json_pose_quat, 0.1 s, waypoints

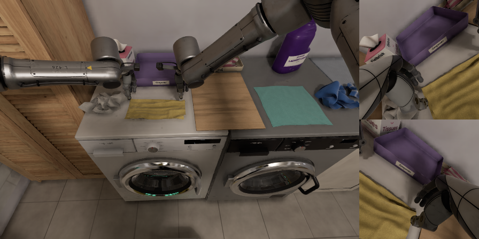R 703 -3 68, -14 1 -99, 99 1 -14, 30, tips 15 28 134, 25 74 135, 7 74 136, -11 75 131. L 702 207 66, -14 0 -99, -99 -1 14, 39, tips 14 -23 134, 25 -78 135, 7 -79 135, -11 -79 131. Base. Head 0 49. Camera 135 2 547, 66 0 -76, 0 -100 0
{"right": {"position": [0.703, -0.003, 0.068], "rotation": [0.052, -0.703, -0.707, 0.047], "gripper": 0.030, "thumb": [0.015, 0.028, 0.134], "index": [0.025, 0.074, 0.135], "middle": [0.007, 0.074, 0.136], "ring": [-0.011, 0.075, 0.131]}, "left": {"position": [0.702, 0.207, 0.066], "rotation": [0.049, 0.708, -0.703, -0.051], "gripper": 0.039, "thumb": [0.014, -0.023, 0.134], "index": [0.025, -0.078, 0.135], "middle": [0.007, -0.079, 0.135], "ring": [-0.011, -0.079, 0.131]}, "base": [0.000, 0.000, 0.000], "head": [0.000, 0.851]}

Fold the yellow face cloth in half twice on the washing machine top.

{"right": {"position": [0.699, -0.003, 0.071], "rotation": [0.061, -0.702, -0.706, 0.061], "gripper": 0.033, "thumb": [0.015, 0.027, 0.134], "index": [0.025, 0.075, 0.135], "middle": [0.007, 0.075, 0.136]}, "left": {"position": [0.698, 0.207, 0.069], "rotation": [0.046, 0.708, -0.703, -0.047], "gripper": 0.041, "index": [0.025, -0.079, 0.135]}, "head": [0.006, 0.858]}
